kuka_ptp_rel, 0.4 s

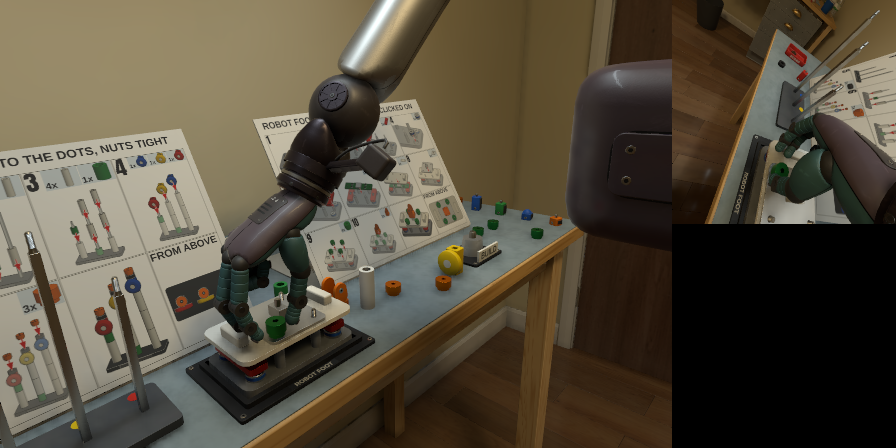R joints 29 68 42 114 -32 4 -55, 424 163 82, -1 -1 -100, 24 97 -1, 28, tips 15 25 125, 24 69 125, 7 68 125, -10 40 66, -22 40 59. Torso joints 866. Base. Camera 54 396 329, 71 -63 -31, -68 -73 -6

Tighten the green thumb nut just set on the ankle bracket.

PTP_REL {A1 -5.76, A2 10.88, A3 10.66, A4 -17.90, A5 -4.91, A6 41.88, A7 -36.05}
GRIP(28.0)
